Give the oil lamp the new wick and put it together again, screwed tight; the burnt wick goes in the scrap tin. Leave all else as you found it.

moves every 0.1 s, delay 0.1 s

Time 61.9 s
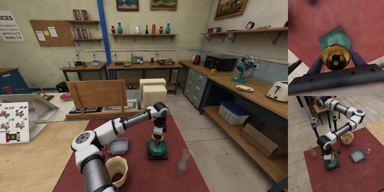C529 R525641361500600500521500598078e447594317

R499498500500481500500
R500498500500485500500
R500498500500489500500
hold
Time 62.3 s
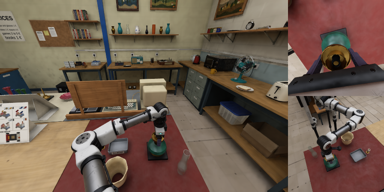C529 R525641361500600500496500600078e447594317

hold
hold
R499498500
R499498500500500500517
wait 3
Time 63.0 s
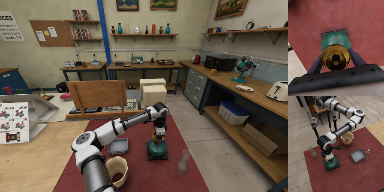C529 R525641361500600500491500600078e447595317

hold
hold
R500501499500502500500
R500501499500511500500
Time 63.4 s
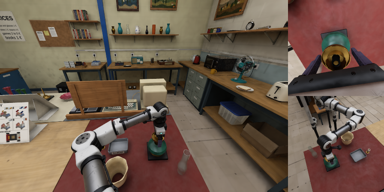C529 R525641362500600501491500600095e447594317

R500501499500523500500e500497500
R500501499500537500500
R501500500500547500500
R501500500500552500500e500495501
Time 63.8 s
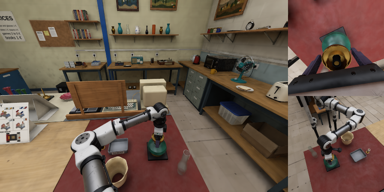C529 R525642361500600501524499597095e446594317

R500500500500553500500
R500499500500553501500
R500499500500553501500e501496501
R500500500500553500500
